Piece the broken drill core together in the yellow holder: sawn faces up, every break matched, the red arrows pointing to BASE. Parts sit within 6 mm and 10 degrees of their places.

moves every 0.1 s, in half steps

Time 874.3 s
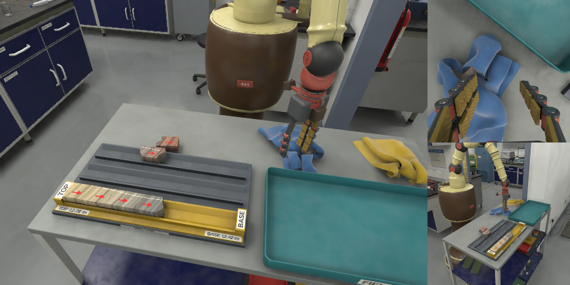C542 R564632393500600501413500452066e555469440

R499496502
hold
hold
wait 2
R508498506
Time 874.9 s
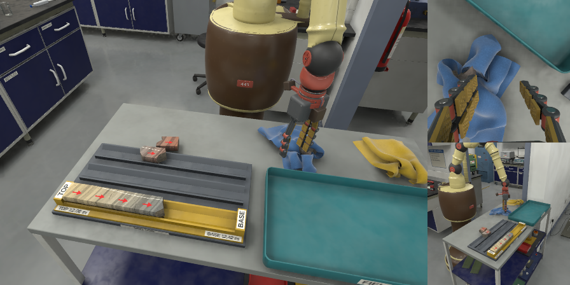C542 R564632393500600500412500452066e555469440

R518498512
R527500517
R530500520
R532500521
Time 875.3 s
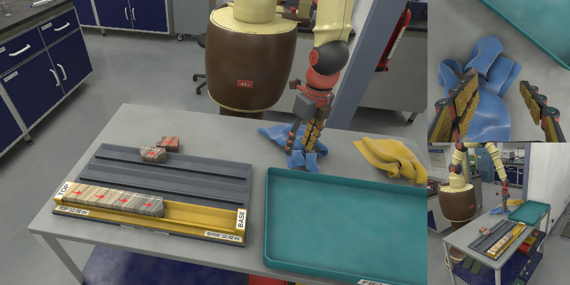C542 R568632395500600500412500452066e558469441

R530498520
R530498520
R529500521
R526500519
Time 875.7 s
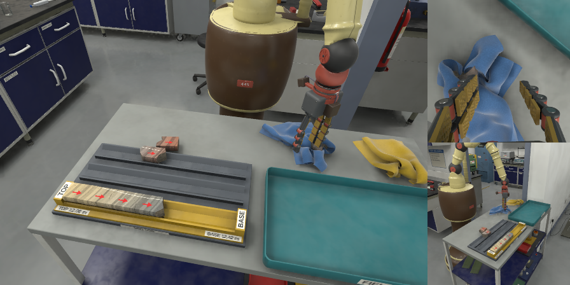C542 R576633399500600500412500452065e563468443

R521500515
R511498509
R503498505
hold
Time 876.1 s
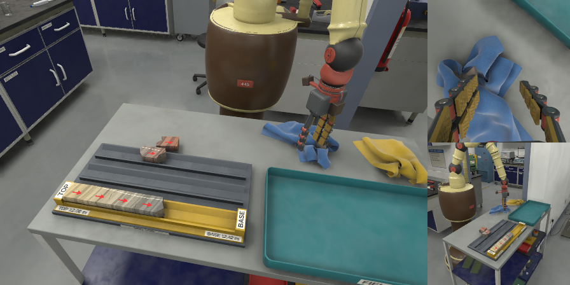C542 R579633401500600500412500452065e565468443

hold
hold
R499494502500500500484
R499478502
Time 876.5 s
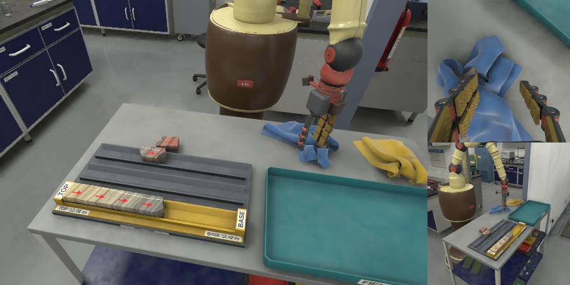C542 R579632401500600501412500452066e564468443

R499460504500506500500
R499454517497528500500
R496464536500554500500
R495480550500576500500
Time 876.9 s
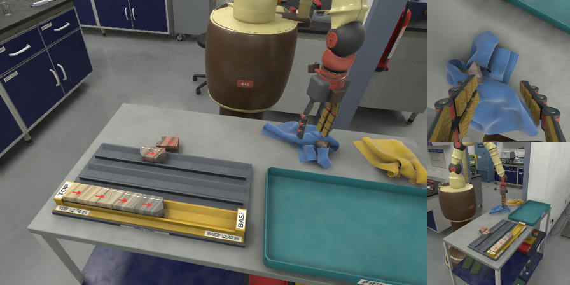C542 R579625406500600500403500477066e563462449

R496492556500586500500
R493498559500590500500
R494498557501590498500
R494496555501586498500
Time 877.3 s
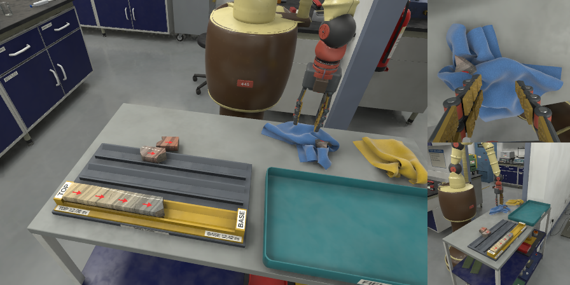C542 R578625417500600500409500541050e564459454

R495496550501578498500
R495496537500558500500
R494498529502538501500
R497498513500520500500
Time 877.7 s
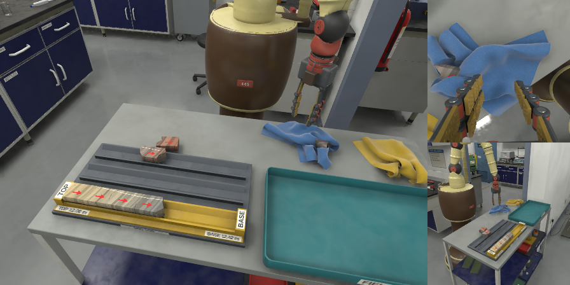C542 R577625424500600500431500572050e564457457

hold
hold
hold
R499510504
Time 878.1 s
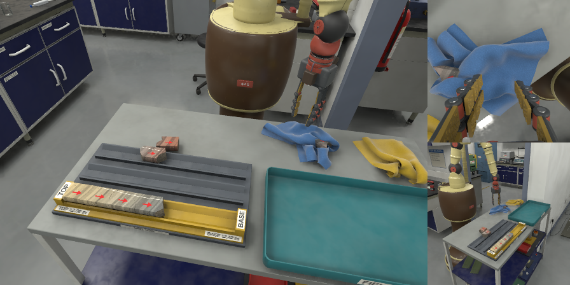C542 R577625424500600499431500573050e564457458

R499524504
R497534503
R497536500
R499536502500500500500
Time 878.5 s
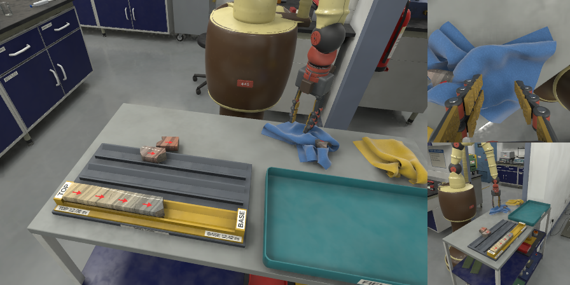C542 R577633424500600500431500573050e565462453

R500536503
R502532501
R500526503
R497512503
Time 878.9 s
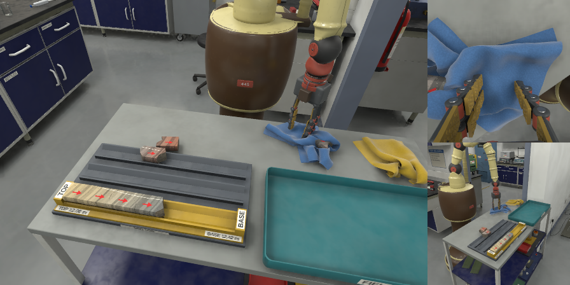C542 R577639424500600500431500573049e567468449

hold
hold
hold
R499500502500500500490
R499500502500500500490
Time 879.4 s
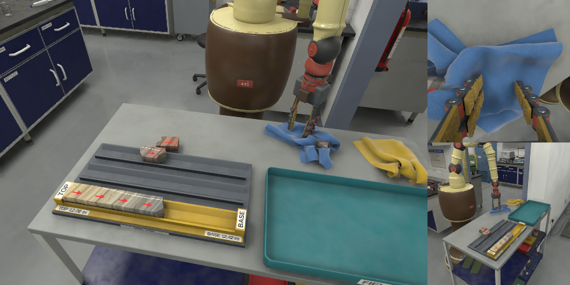C542 R577640424500600500431500573049e567469449

R499500502500500500490
hold
R500498503502500501490
R499498504503500500490
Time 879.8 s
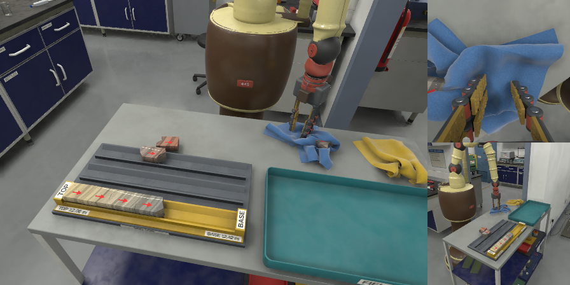C542 R577640424500600500432500573036e568469448

R499498502500500500490
R497498503500500500490
R499496502500500500490
R499496502500500500490
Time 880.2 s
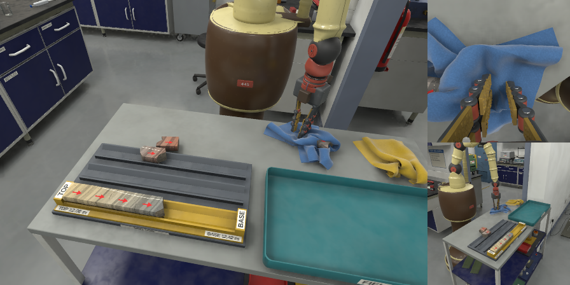C542 R577640425500600500432500573020e568469448

R499496502500500500490
R499496502500500500493
R499496502498500499495
hold
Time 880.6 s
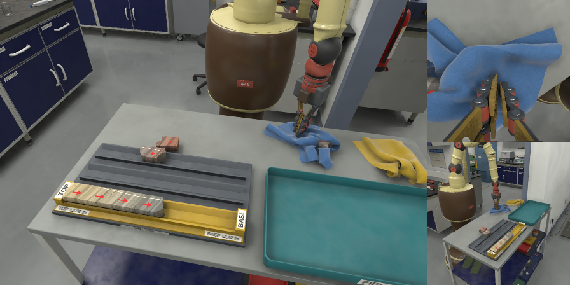C542 R577640424500600500432500573002e568469448

hold
hold
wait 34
R499498502
R501498498
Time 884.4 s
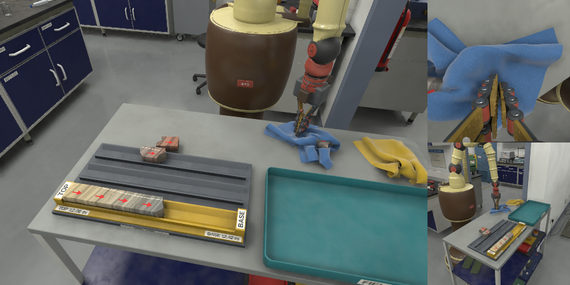C542 R577640424500600500432500573002e567469448

R504498495
R506496492
R508496491
R508496491
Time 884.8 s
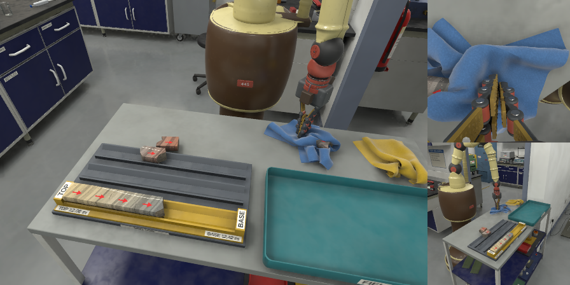C542 R579640423500600500432500573002e568469448

R509498492
R510498490
R509498492
R505498494500500500500
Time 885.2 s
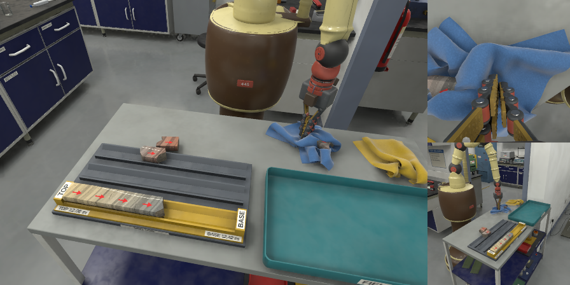C542 R581640420500600500432500573002e569470447

R501498498
R500496500
hold
hold
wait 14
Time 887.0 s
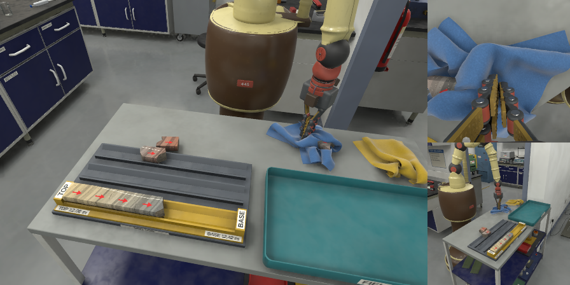C542 R581640420500600500432500573002e570470447

hold
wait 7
R492496488500490500500
R483494473500480500500
R475494461500472500500
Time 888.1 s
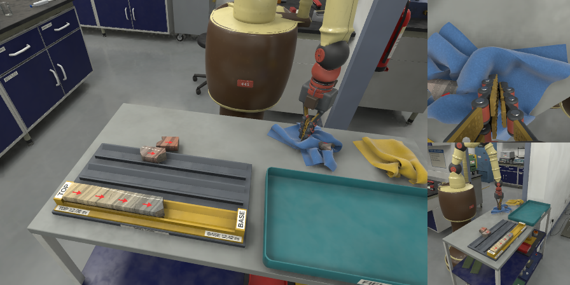C542 R579640416500600500425500566002e568470446

R470496460500468500500
R464496462500466500500
R456494469500466500500
R449492477498466499500
